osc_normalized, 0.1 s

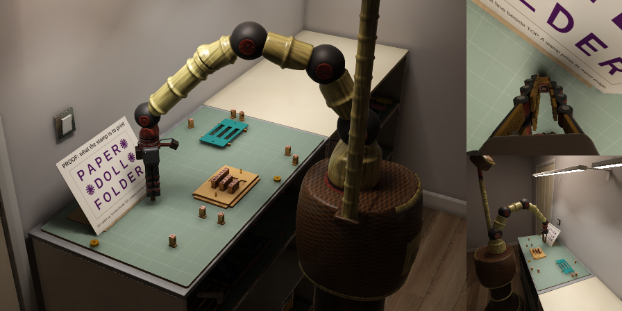R 648 231 971, 0 0 -100, 64 -77 0, 15. Base. Camera -510 1759 2228, 42 -75 -51, -87 -49 0

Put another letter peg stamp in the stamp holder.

[-0.015, -0.017, 0.088, 0.000, -0.001, 0.014, 0.86, 0.000, 0.000, 0.000]
